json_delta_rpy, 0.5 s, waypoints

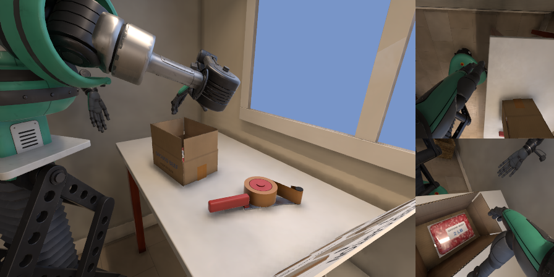R 484 -238 236, 0 -17 -99, 2 99 -17, 96, tips 15 -26 115, 21 119 116, 4 120 117, -12 120 113, -28 116 94. L 507 180 192, -5 -93 -35, 13 -36 93, 29, tips 55 -104 74, 26 -143 97, 4 -153 102, -18 -142 101, -40 -123 85. Base. Camera -319 -565 435, 90 27 -34, 30 -96 1

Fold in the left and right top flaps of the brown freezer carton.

{"right": {"position": {"x": 0.0, "y": 0.6, "z": 0.9}, "rotation": {"roll": -0.2, "pitch": -0.1, "yaw": -0.3}, "thumb": {"thumb_x": -0.1, "thumb_y": -0.1, "thumb_z": -0.1}, "index": {"index_x": 0.0, "index_y": 0.3, "index_z": -0.4}, "little": {"little_x": -0.2, "little_y": 1.0, "little_z": -0.5}}, "left": {"position": {"x": 0.0, "y": 0.1, "z": 0.0}, "grip": 0.30, "thumb": {"thumb_x": 0.4, "thumb_y": 0.0, "thumb_z": -0.2}, "index": {"index_x": -0.1, "index_y": 0.0, "index_z": -0.1}, "middle": {"middle_x": 0.0, "middle_y": 0.2, "middle_z": 0.7}, "ring": {"ring_x": 0.4, "ring_y": -3.2, "ring_z": -4.2}, "little": {"little_x": 0.6, "little_y": 1.6, "little_z": 0.1}}, "base": {"forward": 0.0, "left": 0.0, "turn_left": -5.1}}
